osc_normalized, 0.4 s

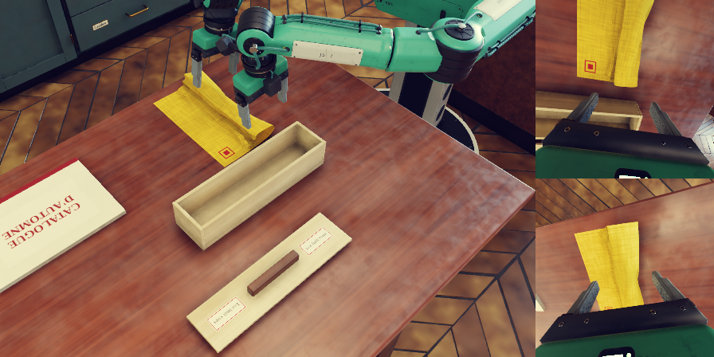R 603 -292 84, 16 -3 -99, -96 21 -16, 98. L 653 -113 108, -11 3 -99, -97 21 11, 95. Camera 1382 395 922, -53 -36 -76, -57 82 1

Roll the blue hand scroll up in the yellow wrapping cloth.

[-0.011, -0.145, 0.002, 0.056, 0.266, 0.001, -0.72, -0.050, -0.153, -0.085, 0.015, 0.088, 0.001, -0.73]
